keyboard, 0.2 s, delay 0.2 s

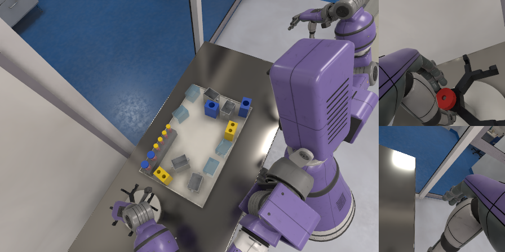R 411 746 748, 0 100 1, -56 0 83, 96, tips 15 -12 123, 21 106 124, 4 106 125, -12 107 122. L -325 884 47, 0 100 0, 99 0 -15, 45, tips 15 -17 124, 23 -77 125, 6 -77 125, -10 -40 66. Base. Camera 1030, -10 91 41, 99 11 0

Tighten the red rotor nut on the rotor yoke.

L> w1 q25 x1
